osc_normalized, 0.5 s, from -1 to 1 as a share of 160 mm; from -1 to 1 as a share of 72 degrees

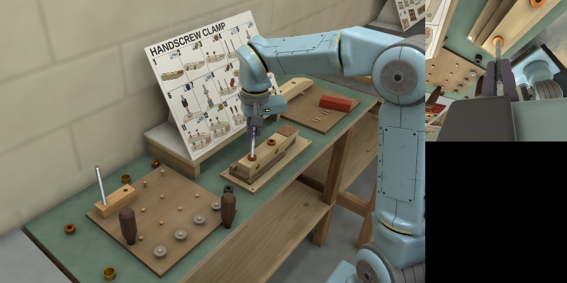R 463 -59 142, 0 -1 -100, -61 -80 1, 8. Base. Camera 14 614 665, 54 -62 -57, -76 -65 0

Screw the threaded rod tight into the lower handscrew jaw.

[0.020, -0.023, -0.001, -0.004, -0.002, -0.749, 1.00, 0.000, 0.000, 0.000]
